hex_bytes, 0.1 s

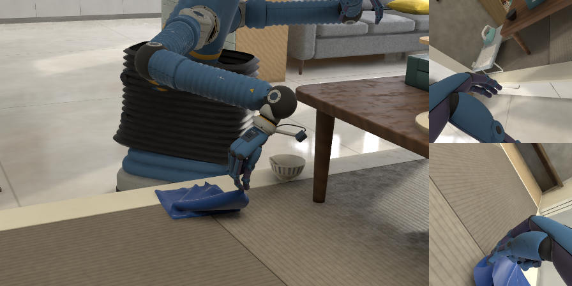R 92 637 1549, -7 99 12, -81 1 -58, 0, tips 16 35 144, 15 50 143, 6 35 73, -9 34 62. L 551 322 2448, 0 100 0, -94 0 33, 116, tips 15 27 139, 23 -111 142, 6 -111 142, -10 -112 137. Camera 749, 1 32 95, 100 -2 0

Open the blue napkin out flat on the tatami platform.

89C81885E7F87EE7F1FFF800800800800800800800800800800800800800800800800800800000800800800800800800800800800800800800
